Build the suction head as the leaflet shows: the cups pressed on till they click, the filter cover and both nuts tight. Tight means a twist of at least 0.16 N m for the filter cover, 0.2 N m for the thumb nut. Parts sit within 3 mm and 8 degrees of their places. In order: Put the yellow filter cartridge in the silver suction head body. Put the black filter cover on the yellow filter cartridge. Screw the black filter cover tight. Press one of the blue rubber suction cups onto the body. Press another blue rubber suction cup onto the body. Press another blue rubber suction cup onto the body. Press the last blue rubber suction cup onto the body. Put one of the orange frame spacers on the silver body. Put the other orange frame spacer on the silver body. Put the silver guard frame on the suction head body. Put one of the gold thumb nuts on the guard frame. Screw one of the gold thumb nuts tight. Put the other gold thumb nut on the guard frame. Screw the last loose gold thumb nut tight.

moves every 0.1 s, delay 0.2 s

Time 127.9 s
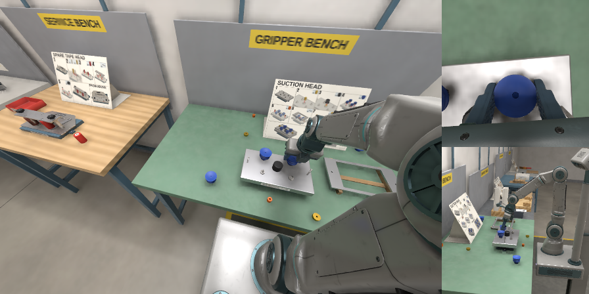C549 R575623341506596528597501475047e545519257 E514549

R500501500
R500500500
R500499500
hold
hold
hold
R500498500
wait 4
R500499500
R500500500500500500519
hold
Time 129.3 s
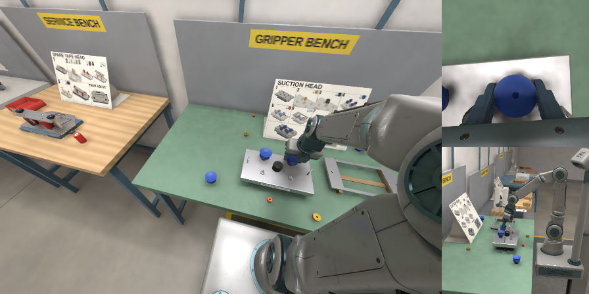C549 R574623340506596527597501475047e545519256 E514549

hold
hold
R500499499
R500490497
R500479496499500500500
R505473497
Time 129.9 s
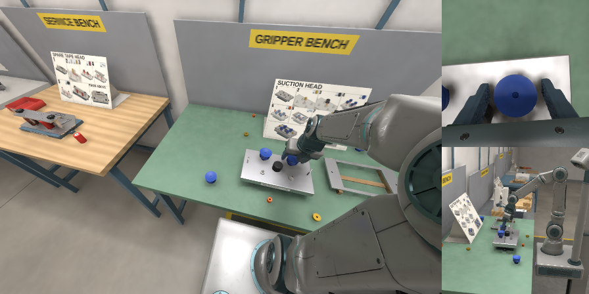C549 R574623340506596527597501475066e545519256 E514549

R513473500499500501500
R525480504498500501500
R536488508
R541497510498500500500
R542501510
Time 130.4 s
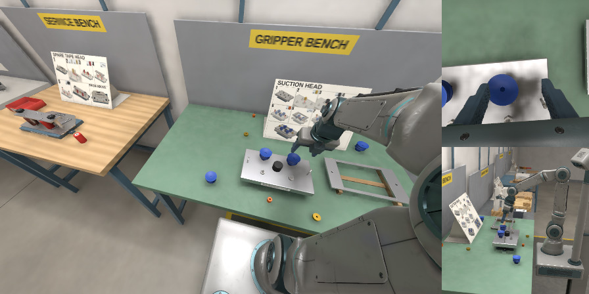C549 R582610340506597525597501475066e544519252 E514549

R542504510499500500500
R542505510499500500500
R543506511499500500500
R543506512499500500500
R542506512499500500500
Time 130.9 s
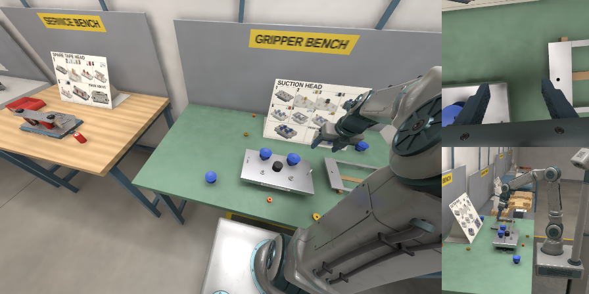C549 R604612346505597523597501476066e552520266 E514549

R541506511499500500500
R540506510499500500500
R540506510499501500500
R541506510499501500500
R542506510499500500500
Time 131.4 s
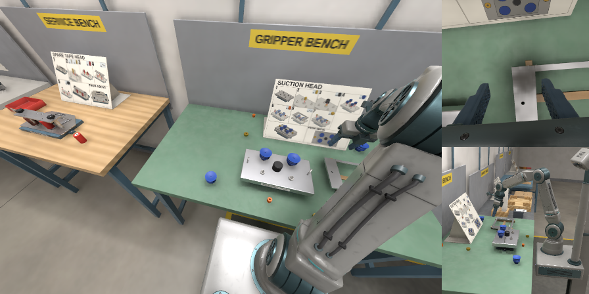C549 R627615352504598520597501476066e564525281 E514549

R542506510499500500500
R541506510499500500500
R541506510499500500500
R542506510499500500500
R542506510499500500500
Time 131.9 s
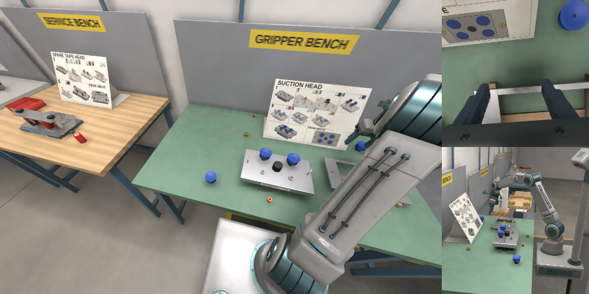C549 R647618356503598518597501475066e578535294 E514549

R541507511499500500500
R537509515
R533513520499500500500
R528518524
R524522524
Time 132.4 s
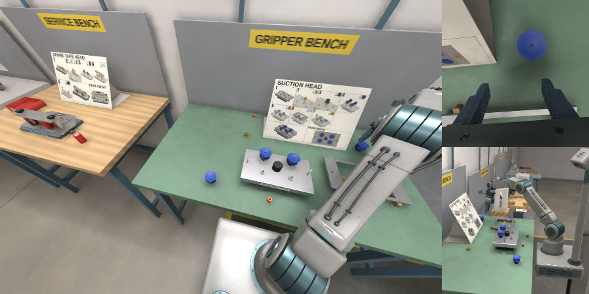C549 R668621362503599516597501475066e595551303 E514549

R514520517
R506516509
R501509503
R500506501
R500503501
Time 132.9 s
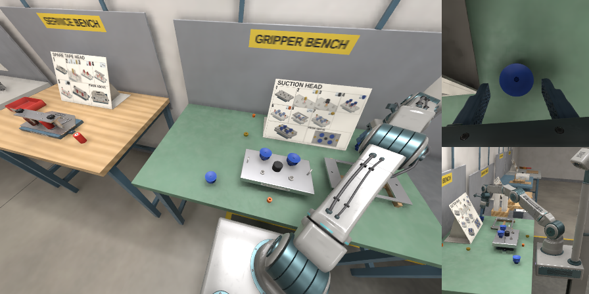C549 R679632372502599515597501476066e606570311 E514549

R500501501
hold
hold
R500505501
R501511503
R501516503
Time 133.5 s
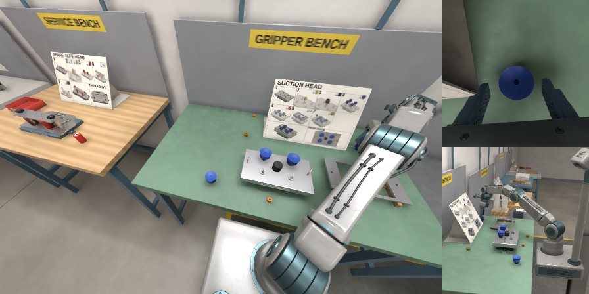C549 R679633372503599515597501476066e606570311 E514549

R501517503
R500515502
R500511502
hold
hold
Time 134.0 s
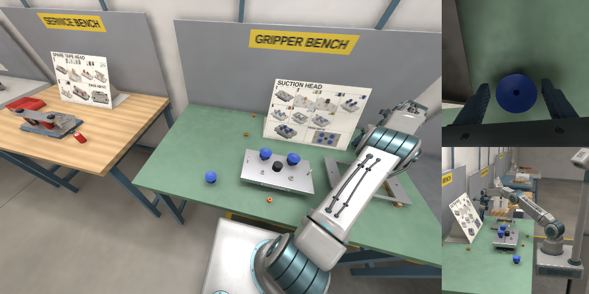C549 R679640374502599515597501475066e607573312 E514549

R500499500500500500460
R500500500500500500460
R500500500500500500460
R500500500500500500490
R500500500500500500490
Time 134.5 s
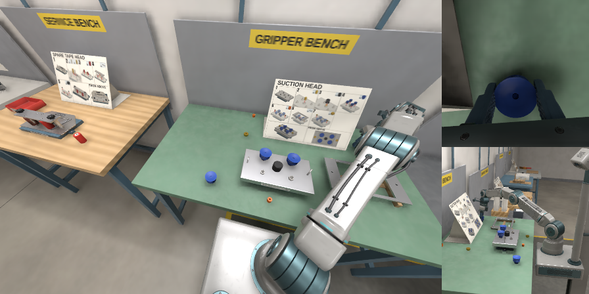C549 R679641374503599515597501476047e607574313 E514549

R500500500500500500490
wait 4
R499490499
R497478499
R494466497
R490464495
R481471490
R471481486
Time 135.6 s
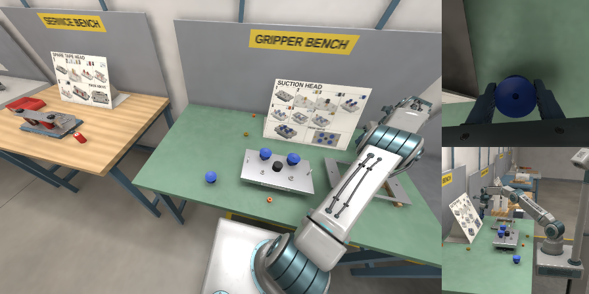C549 R678635374503599515597501476047e606570311 E514549

R464487483e465456489
R461490482499500500500
R460491482
R460491481
R460490481
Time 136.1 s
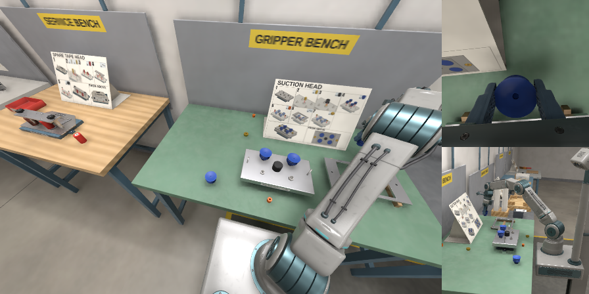C549 R663623366503599515597501476047e591550306 E514549

R461490482
R461490483
R462491483
R461491482
R462490482
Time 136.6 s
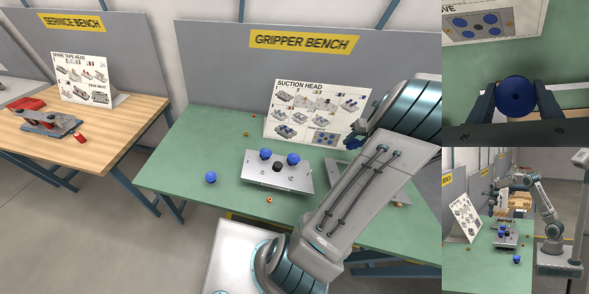C549 R641618357503599515597501475047e575534294 E514549

R462490482
R462490482
R462491482
R462491482
R462492482
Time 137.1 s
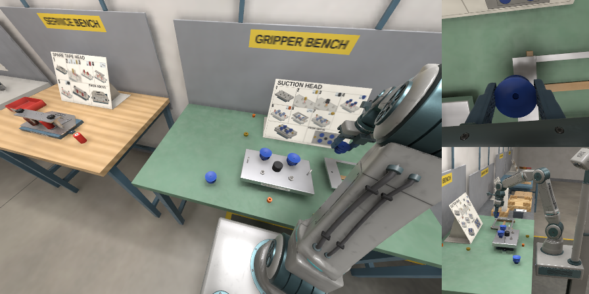C549 R621613347503599515597501475047e561524280 E514549

R461492482
R461495481
R460498481
R461500481
R462500480
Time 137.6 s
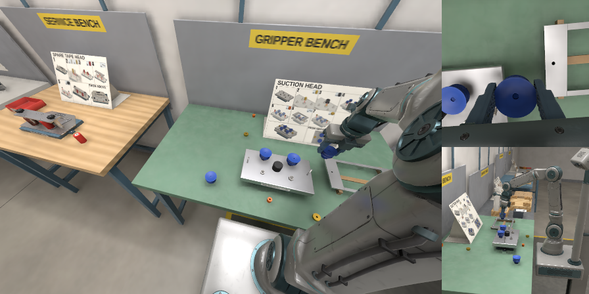C549 R600609337503599515597501475047e550520262 E514549

R461500481
R461501482
R464506484
R469512486
R480516491
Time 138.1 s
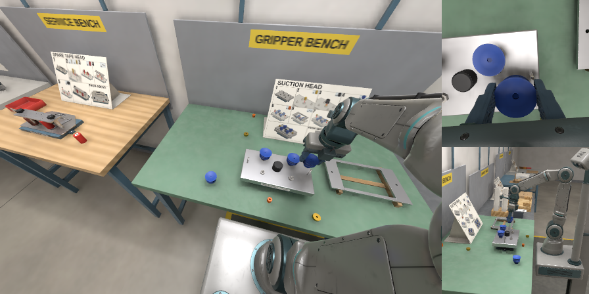C549 R579609327503599515597501475047e543519245 E514549

R491515496
R498511499
R500506500
R500503500
R500502500
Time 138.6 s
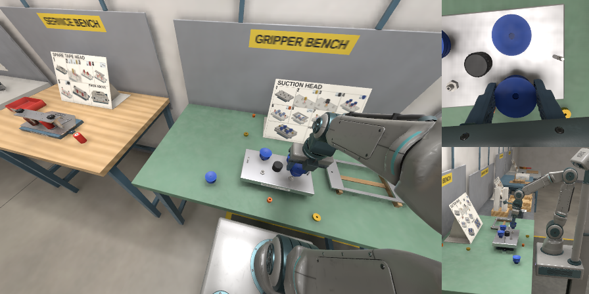C549 R570616323503599515597501475047e541520241 E514549

hold
hold
R500503499
R501506498
R501507499
